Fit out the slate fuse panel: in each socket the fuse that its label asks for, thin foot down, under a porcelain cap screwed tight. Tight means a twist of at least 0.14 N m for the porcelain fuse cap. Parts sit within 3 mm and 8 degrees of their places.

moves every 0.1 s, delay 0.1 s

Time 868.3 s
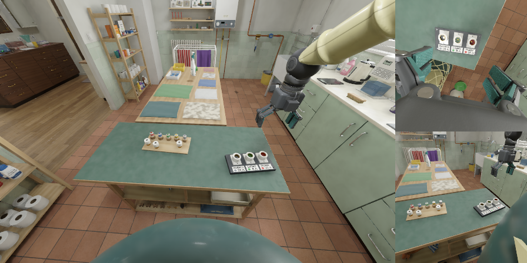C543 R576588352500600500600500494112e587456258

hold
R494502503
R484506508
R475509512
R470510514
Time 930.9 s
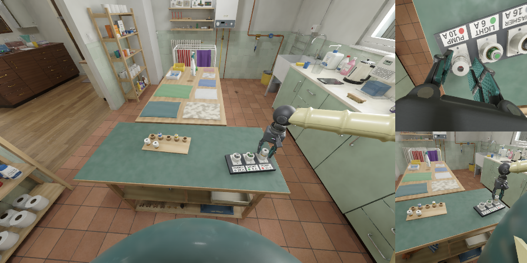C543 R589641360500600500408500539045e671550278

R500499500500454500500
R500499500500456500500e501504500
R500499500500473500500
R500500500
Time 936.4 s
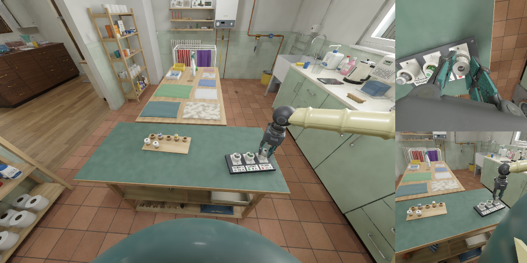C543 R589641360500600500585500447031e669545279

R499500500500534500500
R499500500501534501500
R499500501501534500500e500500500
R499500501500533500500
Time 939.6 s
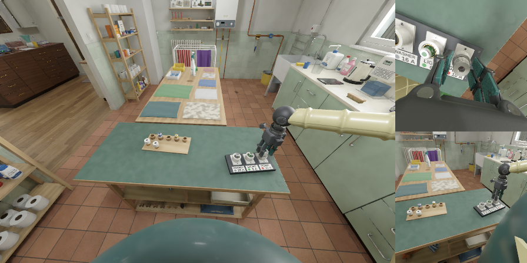C543 R589642360500600500597500525044e670547279

R500500500500452500500
R500499500500451500500e501503499
R499499500500451500500
R500499500501452500500
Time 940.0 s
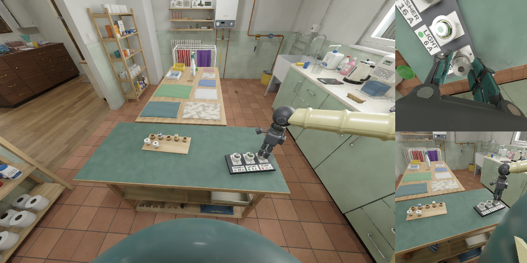C543 R589642360500600500553500585044e670548278

R500499500501452500500e502504498
R499499499500451500500
R499500500500452500500e501503500
R499500500500451500500
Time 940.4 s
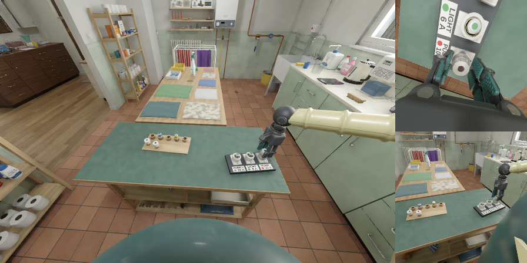C543 R589641360500600500481500598044e670549278

R500500500500451500500e501502499
R499499500500452500500
R499499500500452500500e501504500
R499499500500451500500
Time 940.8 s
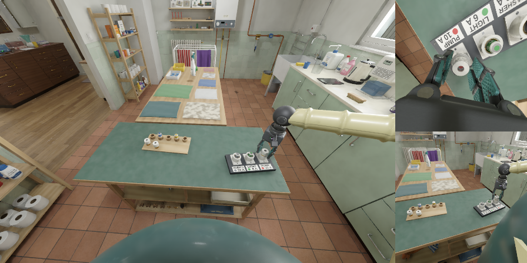C543 R589641360500600500419500559044e671550278

R500501500500451500500
R499501500500452500500e501503500
R499500499500452500500
R499500499500462500500
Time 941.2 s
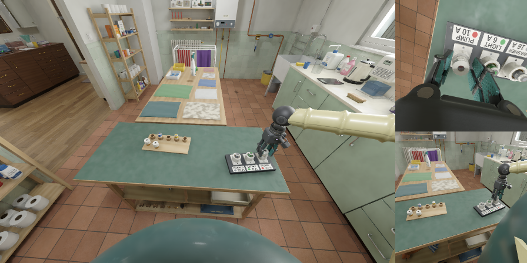C543 R589641360500600500401500489044e671551278

R499499500500482500500
hold
hold
R500500499500501500485
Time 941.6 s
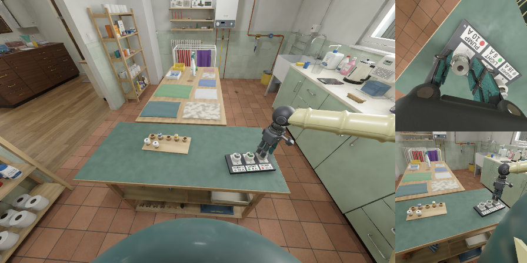C543 R589641360500600500411500455044e671551278

hold
hold
hold
hold
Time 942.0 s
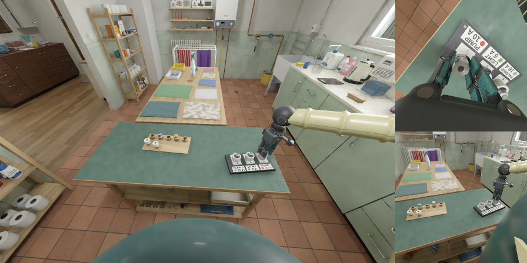C543 R589641360500600500410500456032e671551278

hold
R499500500500512500497
R499500500500525500500e501503500
R499500500500530500500
R499499501500531500500
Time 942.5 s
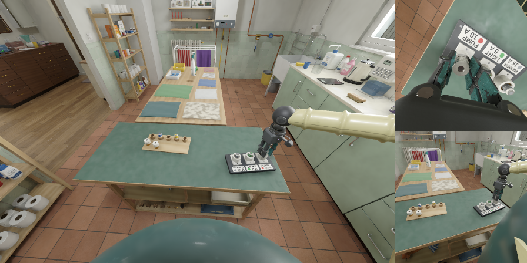C543 R589642360500600500404500473032e671552278

R499499501500531500500
R499499500501530500500
R499499500501530500500e501501498
R500499500500530500500
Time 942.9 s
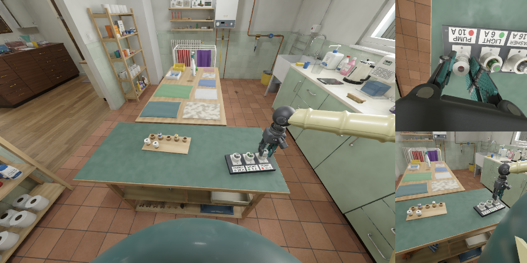C543 R589642360500600500402500520032e671550278

R500499501500530500500
R500499501500530500500e499499501
R499499501500530500500
R499500501500528500500
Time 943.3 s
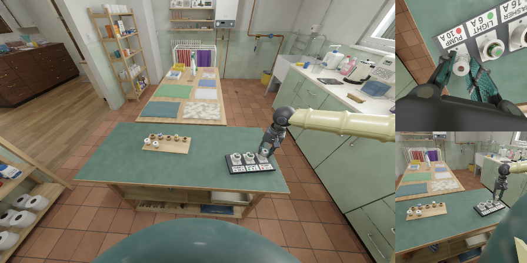C543 R590642360500600500421500562032e671550278

R499499501500518500500
hold
hold
hold
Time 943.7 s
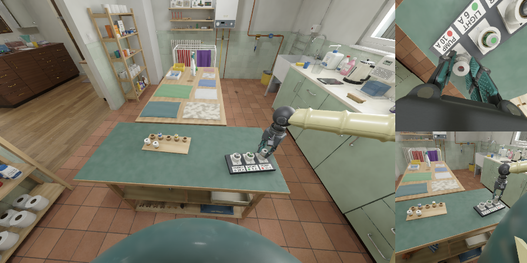C543 R590642360500600500441500581032e671549278

R499500501500512500500e501503500
R500500500500525500500
R500500500500530499500
R500500500500530499500
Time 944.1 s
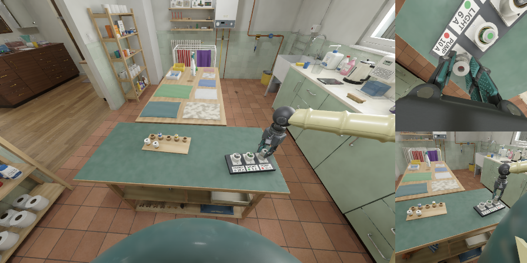C543 R590642360499600500458500591032e671550278

R500500500500530500500e500502500
R500500501500530500500
R500500500500530500500
R500500500500530500500
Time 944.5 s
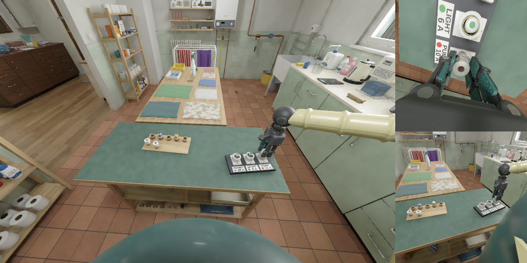C543 R590642360500600500503500600032e670550278

R500500500500530500500e500499499
R500500500500530499500
R500500501500530499500e500500501
R499500501500528500500
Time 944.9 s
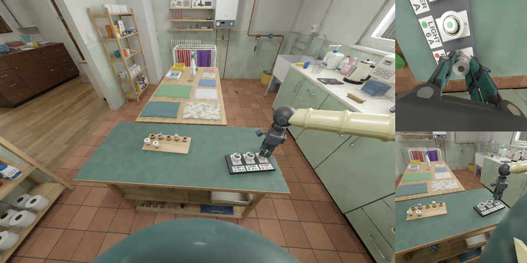C543 R590642360500600500548500588032e670548278

R499500501500517500500
hold
hold
R500500500500512500500
